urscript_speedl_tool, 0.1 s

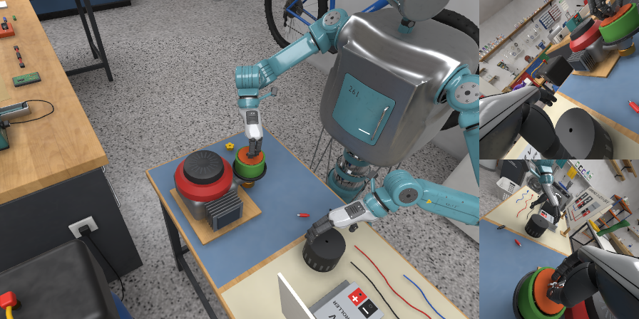R 68 666 676, 0 100 0, 10 0 -99, 15, tips 15 30 124, 21 59 125, 4 61 125. L 276 725 421, -12 99 -3, 95 12 28, 96, tips 15 21 118, 21 -115 119, 4 -116 120. Base. Camera 846, 3 72 69, 100 -4 0

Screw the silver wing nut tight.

speedl(in_tool([0.000, 0.014, -0.004, 0.02, -0.01, 1.65]), a=5) # right
rq_move(255) # right
set_thumb([0.018, 0.090, -0.035]) # right
set_index([0.000, -0.056, -0.024]) # right
set_middle([0.000, -0.031, -0.015]) # right
speedl(in_tool([0.000, 0.000, 0.000, 0.00, 0.00, 0.00]), a=5) # left
rq_move(0) # left
set_thumb([0.000, 0.000, 0.000]) # left
set_index([0.000, 0.000, 0.000]) # left
set_middle([0.000, 0.000, 0.000]) # left
set_base([0.000, 0.000, 0.00])
